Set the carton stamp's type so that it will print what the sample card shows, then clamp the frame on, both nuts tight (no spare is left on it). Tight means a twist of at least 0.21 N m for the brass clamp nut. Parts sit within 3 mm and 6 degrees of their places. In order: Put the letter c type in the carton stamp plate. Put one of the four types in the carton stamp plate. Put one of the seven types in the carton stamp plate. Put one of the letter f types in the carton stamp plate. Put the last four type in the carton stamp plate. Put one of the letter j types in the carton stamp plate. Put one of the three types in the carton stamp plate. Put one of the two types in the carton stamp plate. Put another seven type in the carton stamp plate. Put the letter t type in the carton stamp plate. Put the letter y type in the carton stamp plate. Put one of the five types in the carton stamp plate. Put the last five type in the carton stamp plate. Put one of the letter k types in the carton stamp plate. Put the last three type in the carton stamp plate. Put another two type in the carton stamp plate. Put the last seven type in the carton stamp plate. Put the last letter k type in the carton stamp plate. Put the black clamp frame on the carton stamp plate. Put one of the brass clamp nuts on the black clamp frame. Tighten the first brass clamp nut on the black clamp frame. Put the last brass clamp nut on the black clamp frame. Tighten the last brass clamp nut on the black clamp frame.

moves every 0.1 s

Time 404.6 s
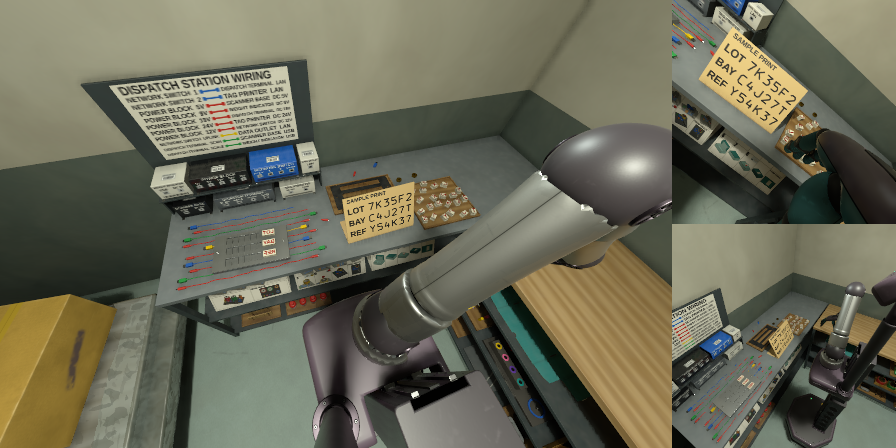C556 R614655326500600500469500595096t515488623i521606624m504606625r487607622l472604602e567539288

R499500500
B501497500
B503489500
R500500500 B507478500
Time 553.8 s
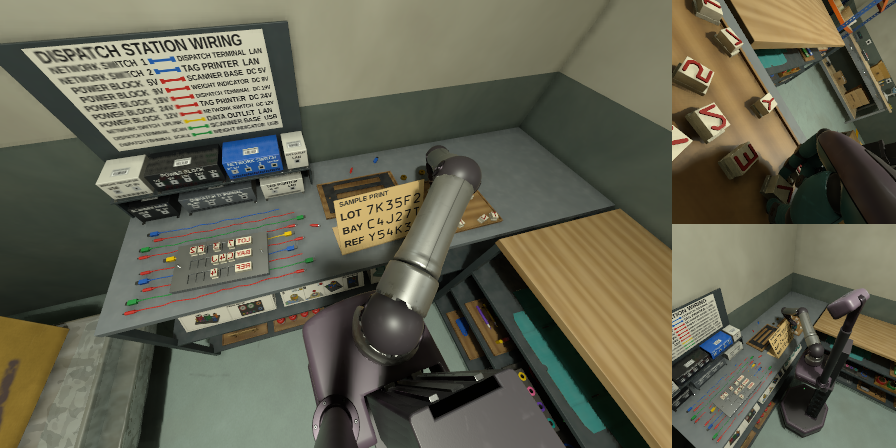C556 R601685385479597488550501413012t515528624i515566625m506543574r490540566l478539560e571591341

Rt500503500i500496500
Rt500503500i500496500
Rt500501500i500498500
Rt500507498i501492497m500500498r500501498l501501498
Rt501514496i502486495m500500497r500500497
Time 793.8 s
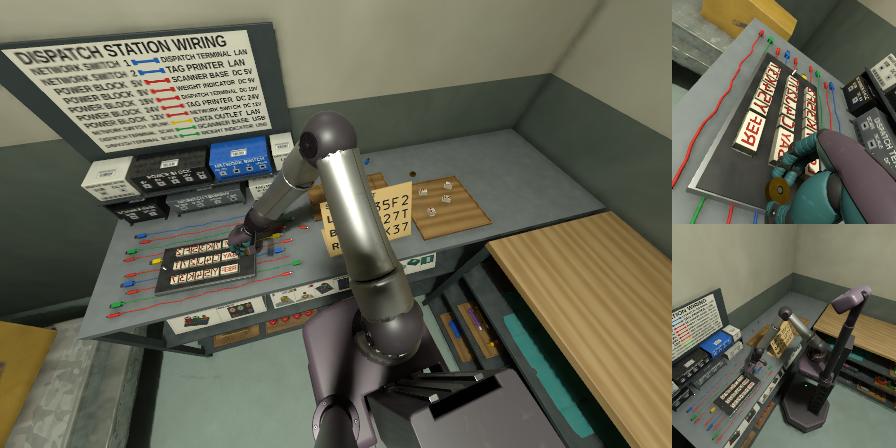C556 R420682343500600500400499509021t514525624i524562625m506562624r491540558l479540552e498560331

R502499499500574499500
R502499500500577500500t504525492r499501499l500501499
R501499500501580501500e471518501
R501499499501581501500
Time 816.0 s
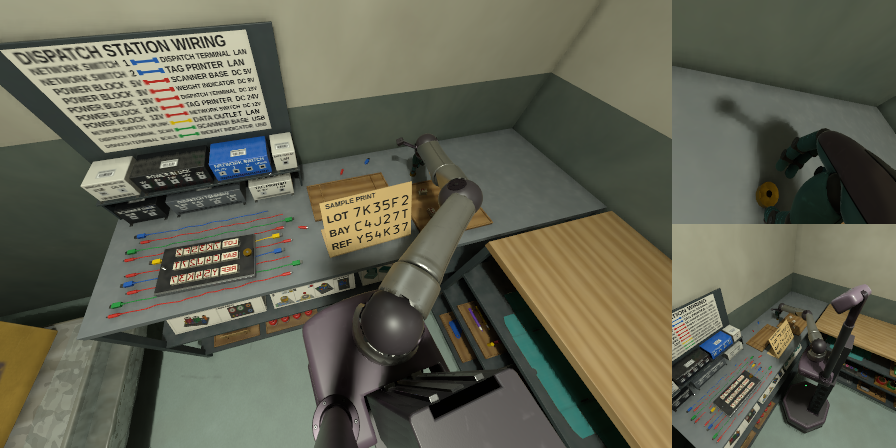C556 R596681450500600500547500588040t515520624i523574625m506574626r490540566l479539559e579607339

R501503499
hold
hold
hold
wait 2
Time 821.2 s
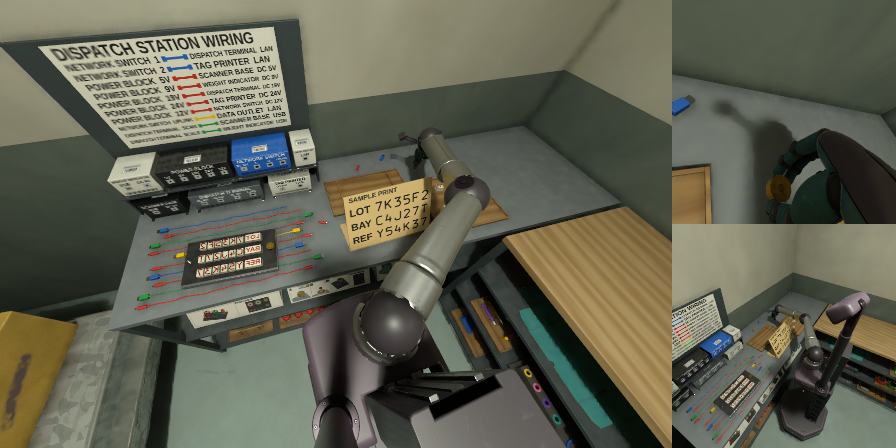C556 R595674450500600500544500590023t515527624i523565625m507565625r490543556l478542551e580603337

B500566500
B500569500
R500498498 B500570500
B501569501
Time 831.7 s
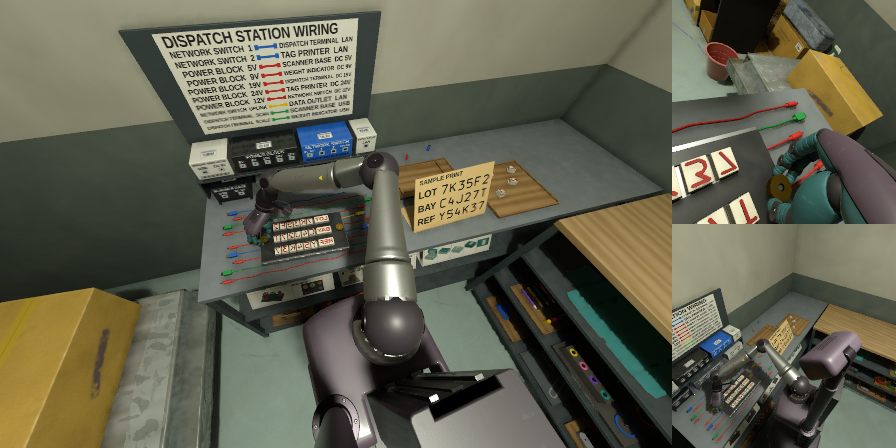C556 R434681355502600501424502435021t515528624i524565625m506564625r490543556l478542551e529599355

R502500498500577502500
R502500498500570503500
R502500498500559503500
R502499499500541503500
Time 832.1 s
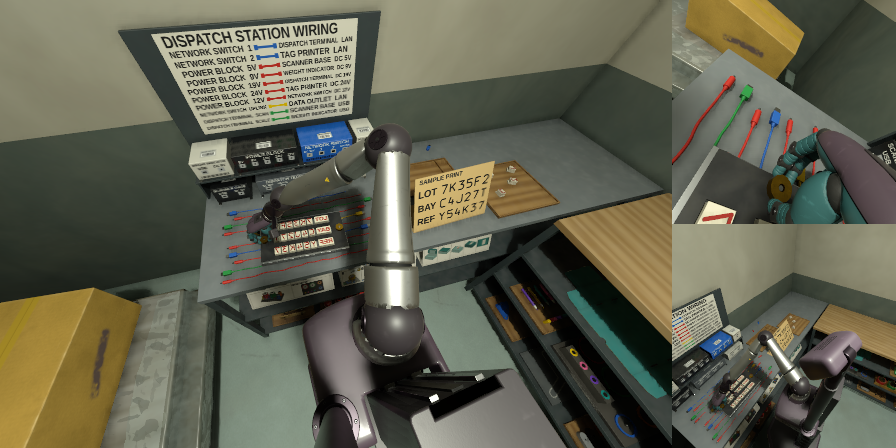C556 R434681355501600501400501501021t514528624i524564625m505564625r490543556l478542551e529575347

R502499499500524502500
hold
hold
Rt505523493i498488496
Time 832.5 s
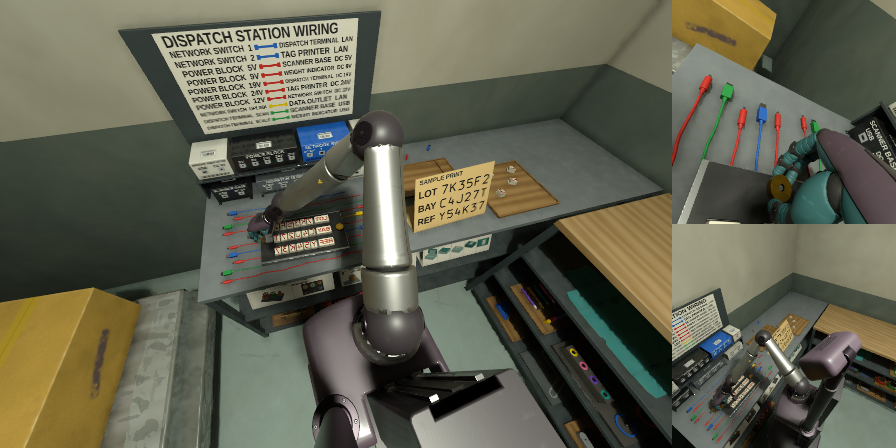C556 R434681355500600500401500515021t514528624i524564625m505564625r490543556l478542551e522565342

hold
Rt504520494i498490497m500492497
Rt501508498i499496499m500496499
R501499499t499499500i500501500m500501500
R501498499t500497500i500503500m500503500
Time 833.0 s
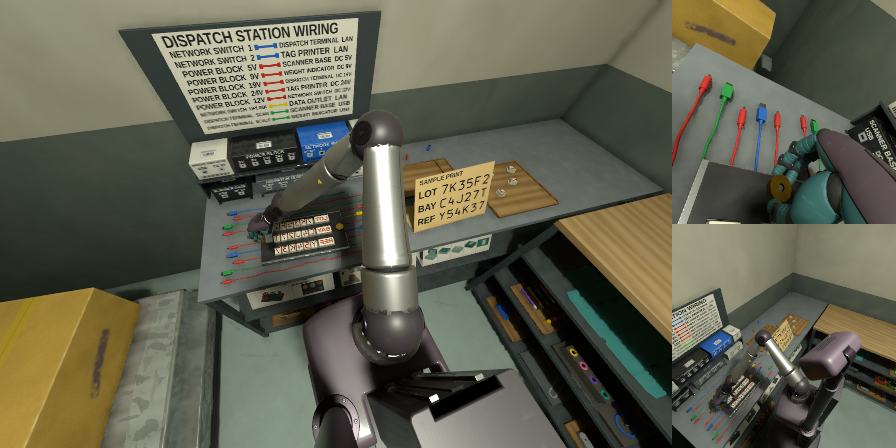C556 R434681355500600501401500515023t514527624i524566626m505565626r490543556l478542551e521565341

R501497499500499500500t500495500i500504500m500504500
R500495499499489500500t500495500i500506500m500506500r500498504l500499503
R500493499499476500500t500497500i500504500m501504500r500499504e540543527
R500490501497459499500r500498507l501498506e551573537
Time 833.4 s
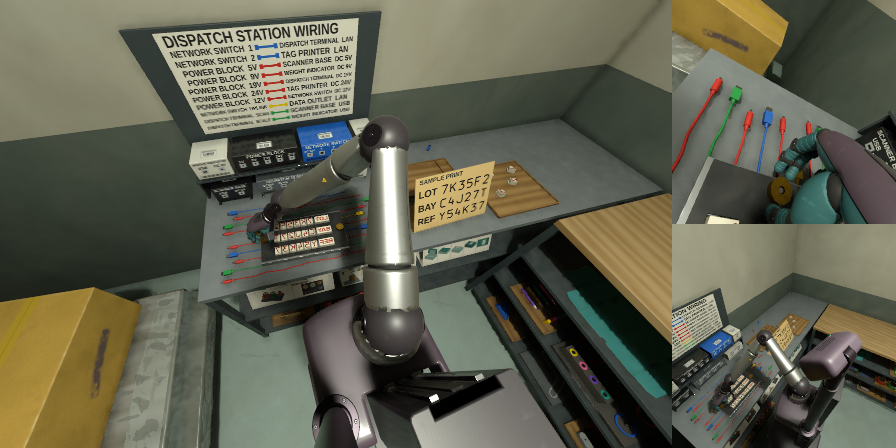C556 R434680355501600500400501502034t514522624i524572626m506571626r490542559l478541553e526569344

R500488502496445499500t501500500r500500504l500499503e537589537
R500488503494433499500r500500503e510590531
R501491502493426498500i500499500r500500502l500500502
R501495500493422497500r500500502
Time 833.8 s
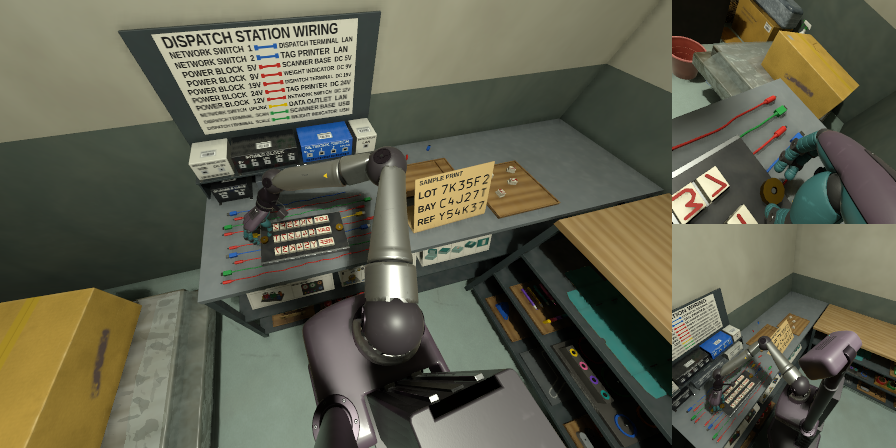C556 R434677355505600497421502439034t515522624i524571626m506572626r490541564l478540557e533594354

R501497498494420495500
R500498497496419494500r500499501l500500502
R500498496497419494500r500499501
R500498496499419494500r500499501
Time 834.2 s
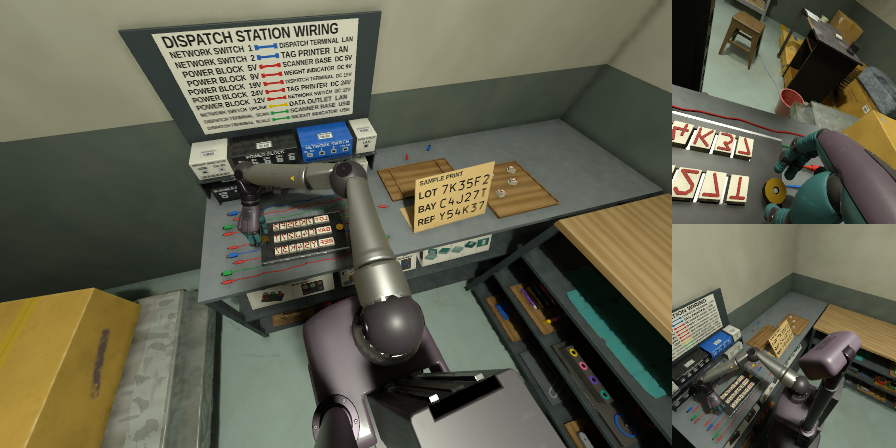C556 R434677355511599500483502401034t515522624i524571626m506572626r490540565l478540559e510605354

R501498496500419494500l501499501
R501498496502418494500e435483471
R501497497503418495500e445463468
R501497497503418496500e458451468
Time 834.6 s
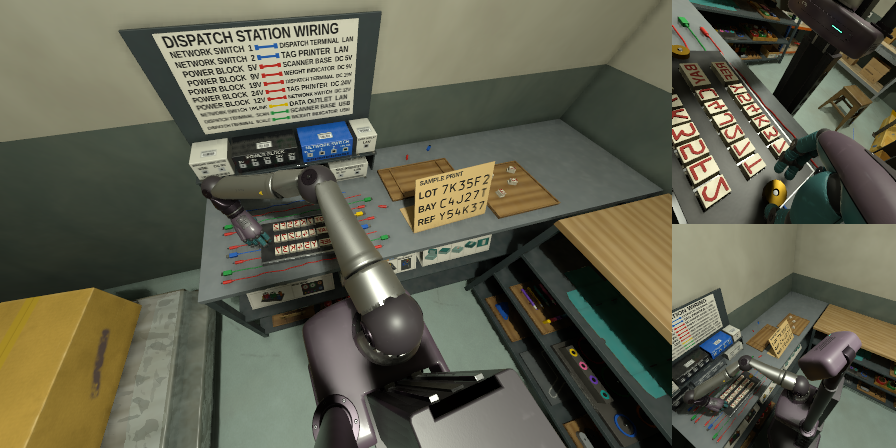C556 R435678355511599511563501422034t515522624i524571626m506572626r490540566l479539560e490602347

R502497498503419497500
R504497499502419497500
R504497500502419498500
R504498500501419498500
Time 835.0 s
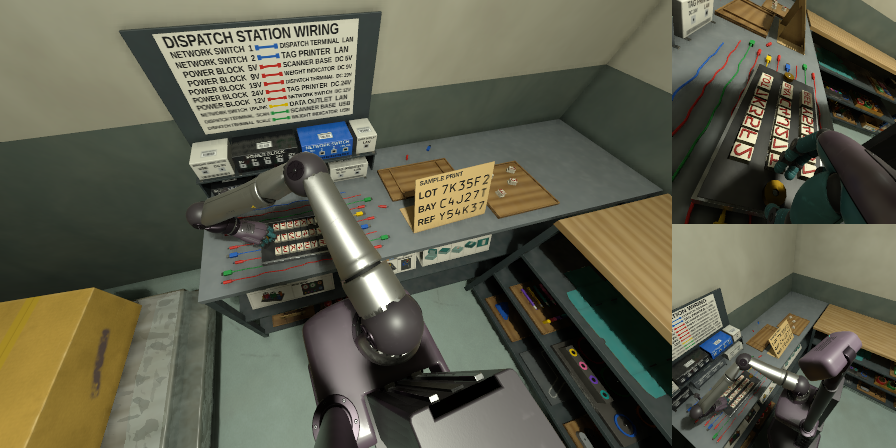C556 R435677355500598518600501497034t515522624i524571626m506572626r490540566l479539560e485588341

R503498501500419499500
R503498501499419498500
R502498501499419498500
R502499500499419497500
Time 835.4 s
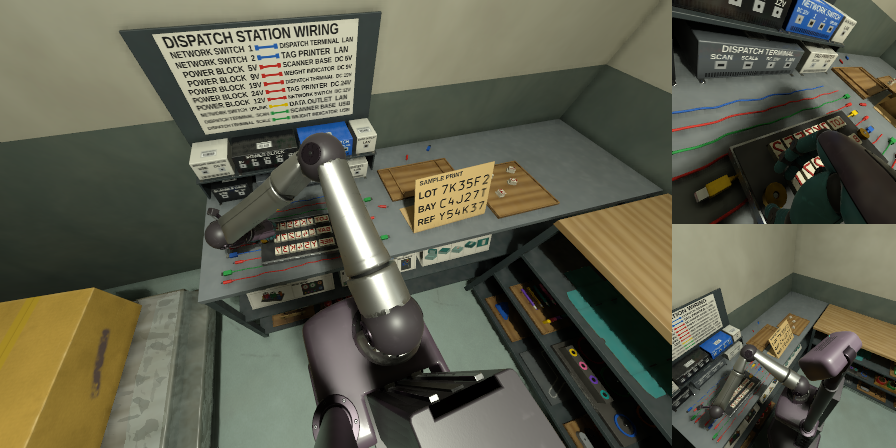C556 R435677356487599510560500580034t515522624i524571626m506572626r490540566l479539560e495576341

R501499499499419497500e555472504
R501499499500419496500
R501498499500419496500
R501498499501419496500e556484501
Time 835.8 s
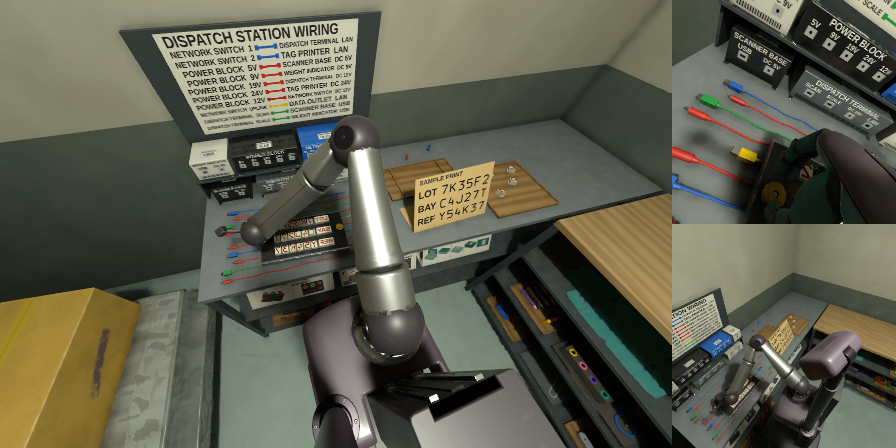C556 R434677356488599497479500598034t515522624i524571626m506572626r490540566l479539560e511567341

R501499498502419496500
R501499499503424496500
R501500499504431498500
R499498501505439499500
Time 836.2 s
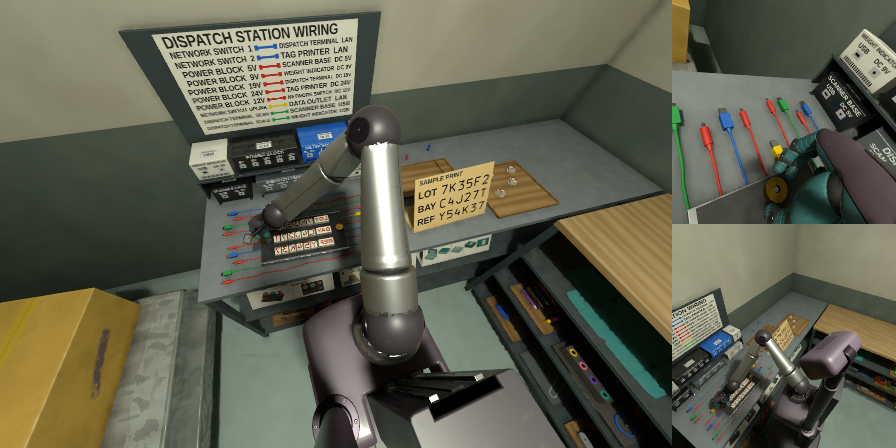C556 R434678355498600494416502554034t515522624i524571626m506572626r490540566l479539560e519561338

R498499501505439501500e454479471
R498500501506433501500
R501504499505433500500
R504509498504439499500
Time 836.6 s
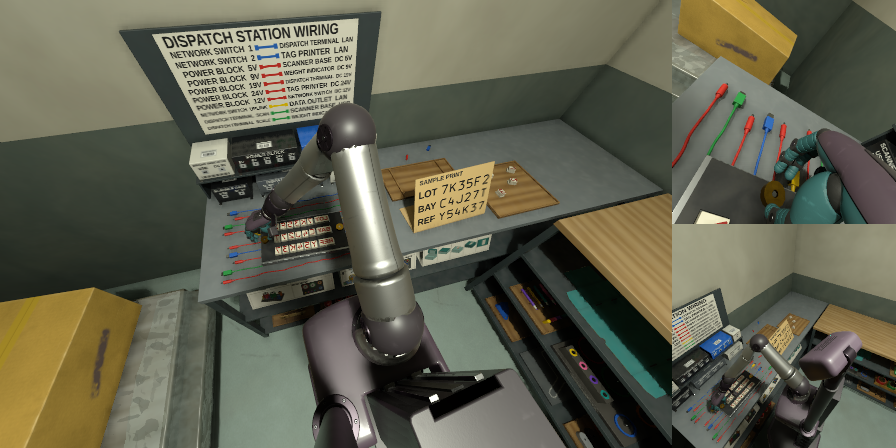C556 R433679355499600500401499489034t515522624i524571626m506572626r490540566l479539560e506557332

R505509499502456499500
R504506499501474499500
R503502500500488500500
hold
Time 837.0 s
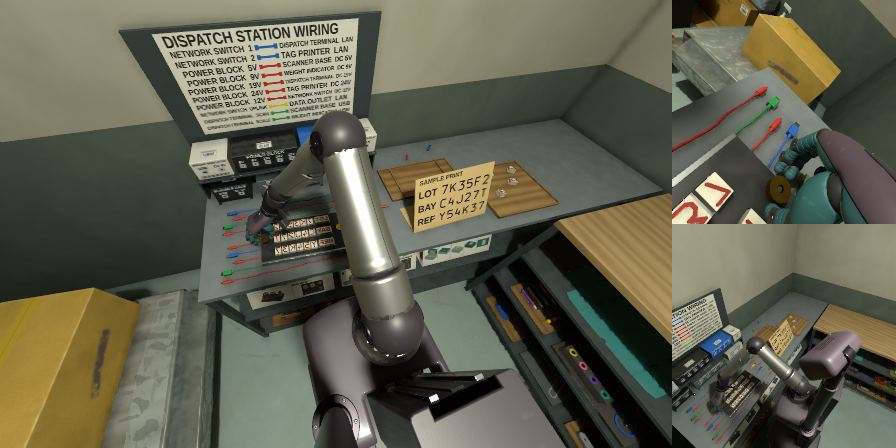C556 R434681355500600501409501460034t515522624i524571626m506572626r490540566l479539560e503561334

hold
hold
Ri500498500m500498500
R500500499t500504500i500494500m500494500
hold
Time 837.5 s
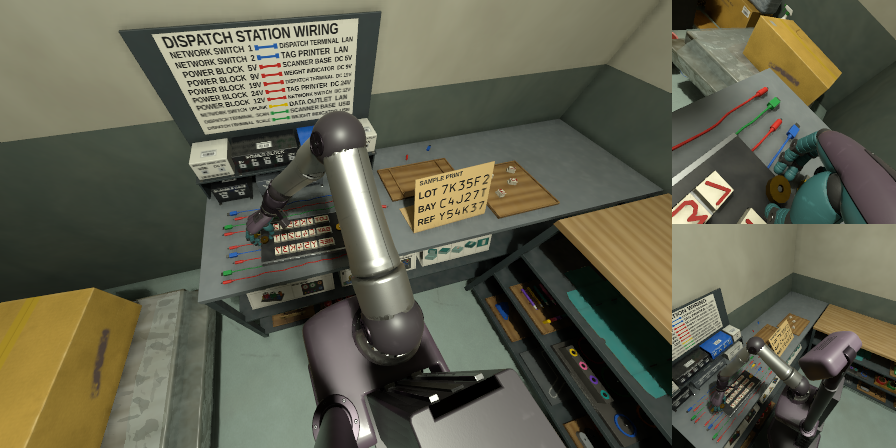C556 R434681355500600501409500459031t515523624i524569626m506569626r490540566l479539560e503562335

Ri500494500m500494500
Rt500499500i500498500m500498500
Rt500507498i499496498m500496498r500500499l500500499
Rt501517496i498493498m500493497r500500497l500500497
R501499500t502523494i498490497m499491496l501500497
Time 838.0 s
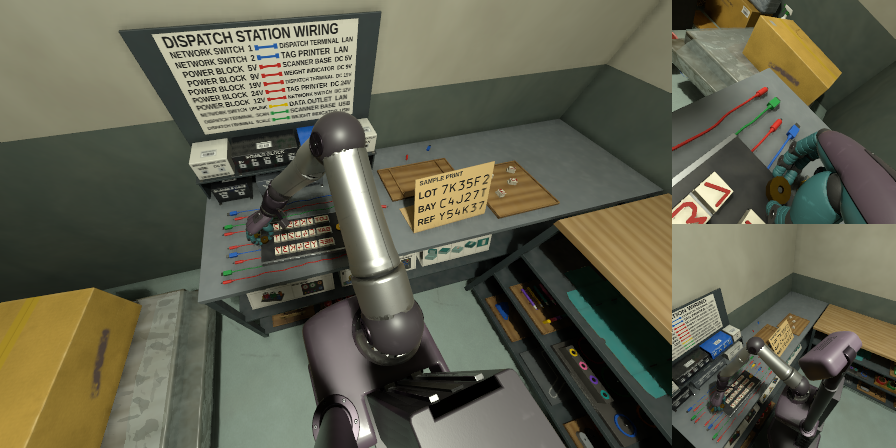C556 R434681355500600501409500459023t515526624i524564625m506564625r490540565l479539559e503562335

R500499500500502500500r500500497
R500499500500513500500t502522493i499489496m500490496r500500497l501501497
R500500499500527500500m500490496
R499500500500543501500r500500497l500500498e514487494
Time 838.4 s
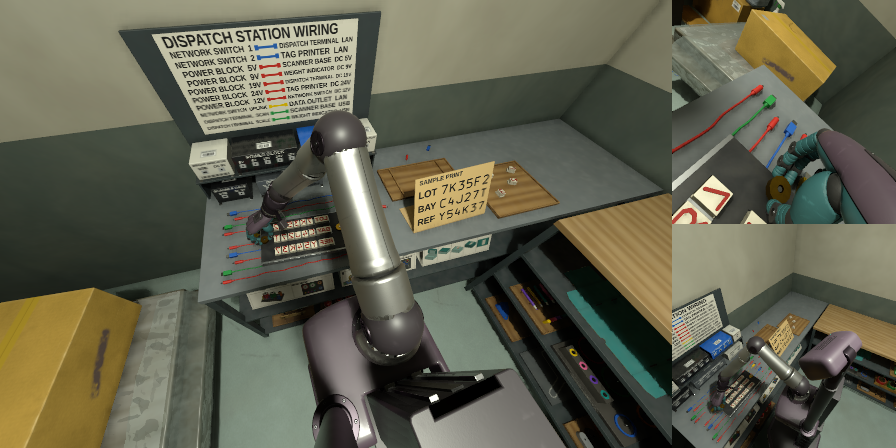C556 R434681355500600500405500468021t515527624i524563625m506563625r490540561l479540555e503561334

R499500500500555501500i498490497r500500497l500500498
R501500499500561500500
R502500499500563499500i498492498m500493498r500501498l500501498e544516524
R503500499500563499500e532521524
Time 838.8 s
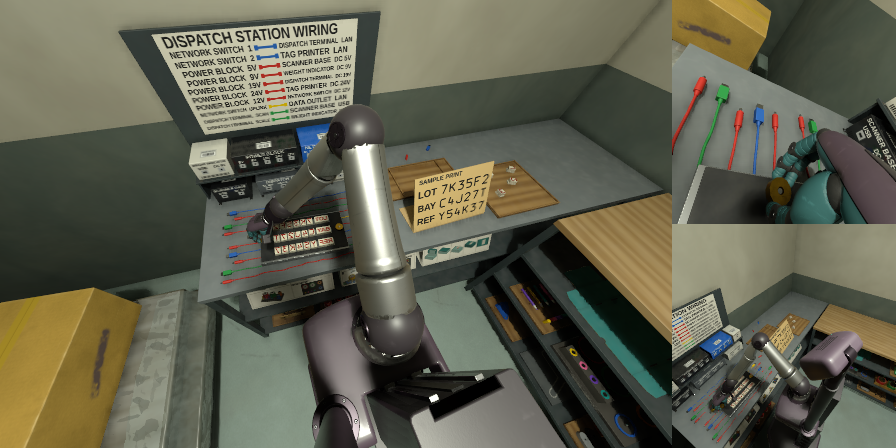C556 R433681356500600500403500526021t514525624i524561625m506562624r491540558l479540553e512560336

R502499500500567500500
R501499500501573501500t504523493i498491497m500492497r499501499l500501499
R501499500501578501500e462518503
R501499499501581501500
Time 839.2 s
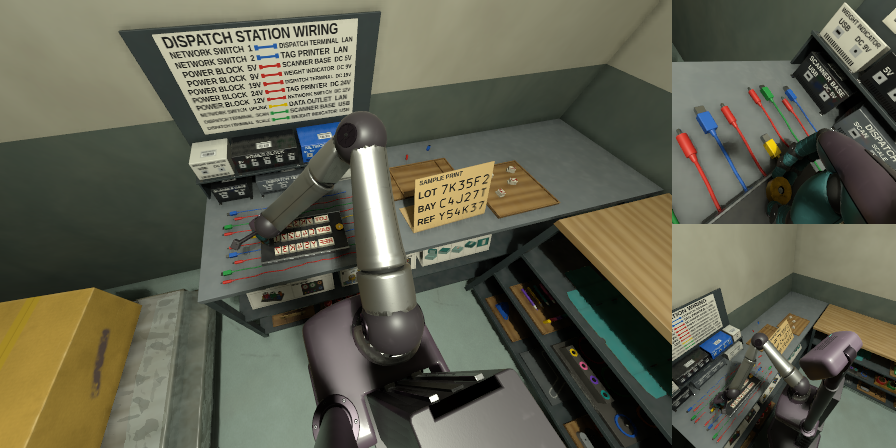C556 R433681356500600499446501584021t514526624i524562625m506562625r490541557l478541552e511565340

R502499499501582500500r500502499l500501499
R502499498501582499500
R502499498501582499500e448532496
R502499498501582499500
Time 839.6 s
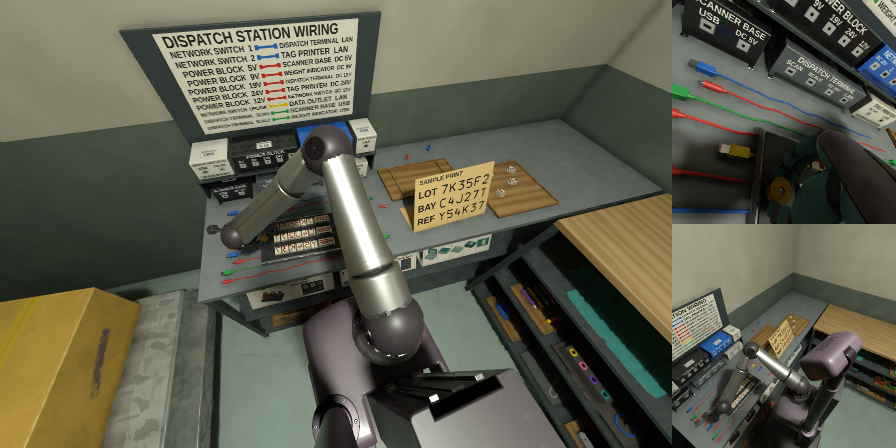C556 R434681356499600500528500596021t513526624i524562625m506563625r490543556l478542551e496572339

R502500497500582499500
R501500497500582499500t507524493
R501499497499582499500
R501499498499582500500
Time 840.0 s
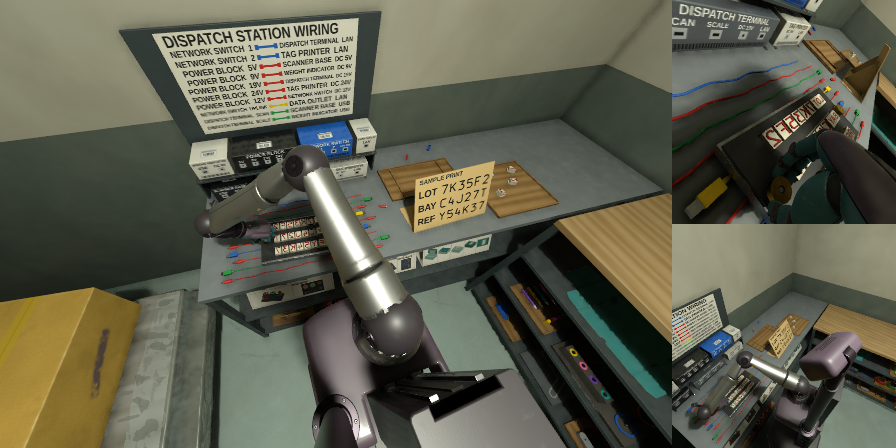C556 R434681356499600501591500542021t514527624i524563625m506564625r490543556l478542551e485583339

R501500498499582500500
R501500498500582500500t505522493i498489497m500490496
R501500499500582500500e515530518
R501499499499582500500
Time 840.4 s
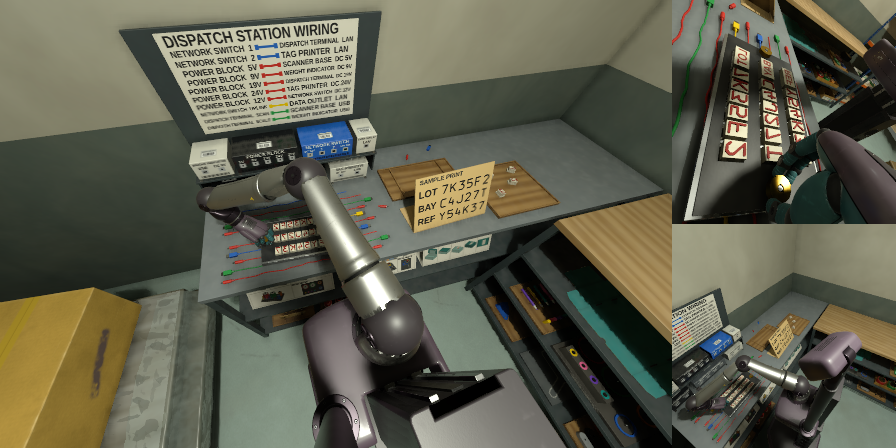C556 R434681355500600501591501459021t516528624i524564626m506564625r490543556l478542551e485593343

R501500500499582500500t502521493i498488496
R501500500499582500500e556518528
R501500500499582500500e573524531
R500500500499582501500e584526530
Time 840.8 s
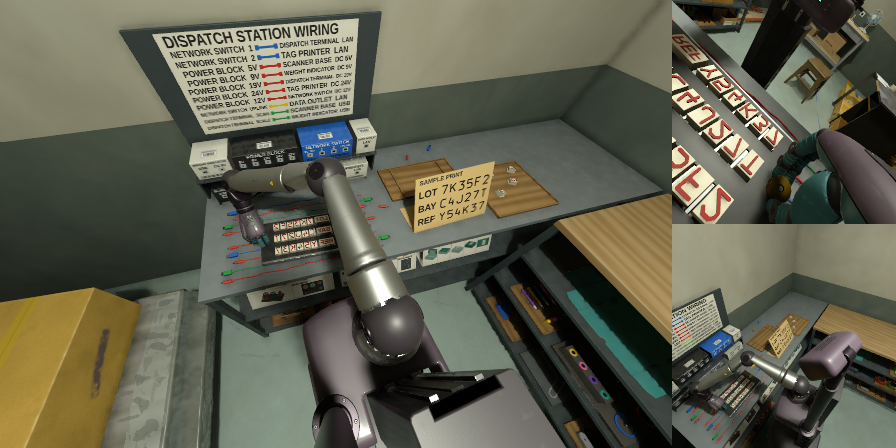C556 R434682355501600502529501404021t515527624i524563625m506563625r490543556l478542551e499598350

R500500500499583501500e590520523
R500499500499583502500e587506514
R500499500500583502500
R500499500500582502500
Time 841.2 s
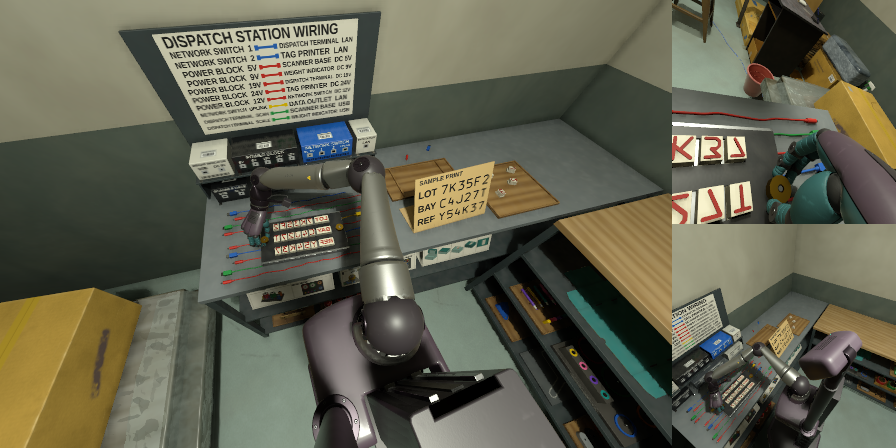C556 R434682355502600501447502415021t515527624i524563625m506563625r490543556l478542551e524601356

R500500500500582502500
R500500499500581502500
R501500499500573503500
R501500498500561503500
